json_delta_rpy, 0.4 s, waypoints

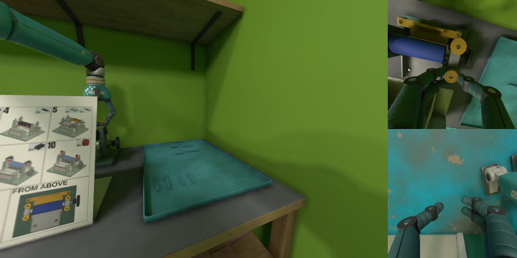R -83 -337 346, 0 0 -100, 34 94 0, 33, tips 0 -26 146, 12 24 147, -12 24 147. L 266 716 971, 0 0 -100, 98 -19 0, 13, tips 0 15 144, 12 -18 146, -12 -13 145. Base. Head 46 11. Camera 170 66 1045, 68 71 -19, 72 -70 0

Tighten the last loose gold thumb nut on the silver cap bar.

{"right": {"position": {"x": -0.1, "y": 0.4, "z": 0.4}, "thumb": {"thumb_x": 0.0, "thumb_y": -0.3, "thumb_z": 0.1}, "index": {"index_x": 0.0, "index_y": 0.2, "index_z": 0.5}, "middle": {"middle_x": 0.0, "middle_y": 0.2, "middle_z": 0.5}}, "left": {"position": {"x": 0.7, "y": 3.6, "z": 0.0}, "rotation": {"roll": 0.4, "pitch": -0.3, "yaw": -4.0}, "grip": 0.12, "thumb": {"thumb_x": 0.0, "thumb_y": 1.8, "thumb_z": 0.1}, "index": {"index_x": 0.0, "index_y": -1.7, "index_z": 0.1}, "middle": {"middle_x": 0.0, "middle_y": -0.9, "middle_z": -0.1}}, "base": {"forward": 0.1, "left": 0.1, "turn_left": 0.0}, "head": {"pan": 0.0, "tilt": -0.1}}
